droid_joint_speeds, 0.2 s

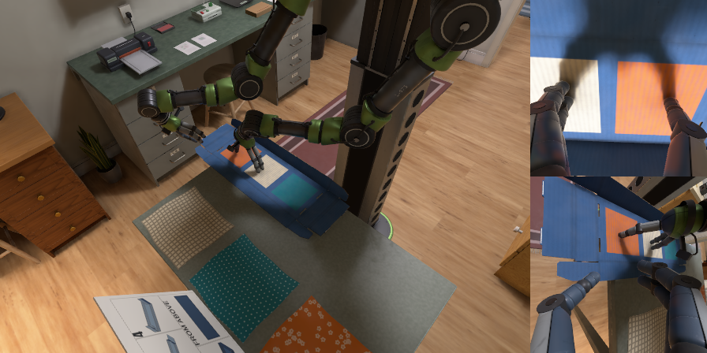R joints 29 26 68 -16 -108 -145, 450 -432 106, -50 51 -70, -7 78 62, 52, tips 0 -35 145, 12 34 147, -12 34 147. L joints -60 18 69 23 -54 141, 332 -277 16, 1 1 -100, 0 -100 -1, 126, tips 0 74 145, 12 -75 146, -12 -72 147. Torso joints 718. Base. Camera 823 463 950, -39 -51 -77, -74 67 -7

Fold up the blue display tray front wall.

[0.00, 0.01, -0.01, 0.00, 0.01, 0.00, 0.59, 0.000, 0.000, 0.000, 0.000, 0.000, 0.000, 0.000, 0.000, 0.000, 0.00, 0.01, -0.05, 0.01, 0.03, -0.01, 0.00, 0.000, 0.000, 0.000, 0.000, 0.005, -0.002, 0.000, -0.005, 0.000, 0.000, 0.000, 0.000, 0.00]
